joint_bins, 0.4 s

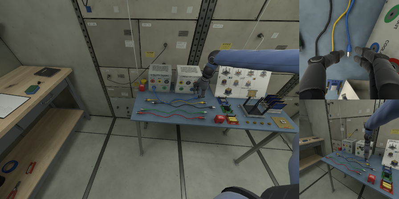R joints 96 57 -115 86 -64 -2 120, 835 -551 62, 16 -3 -99, 99 -1 16, 27, tips 0 -25 176, 15 24 178, -15 24 178. Torso joints 747. Base. Camera 136 -24 751, 71 -11 -70, -16 -99 -1

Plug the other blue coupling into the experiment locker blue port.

126 127 128 127 130 128 128 46 128 128 128 128 128 128 128 128 128 128 128 128 128
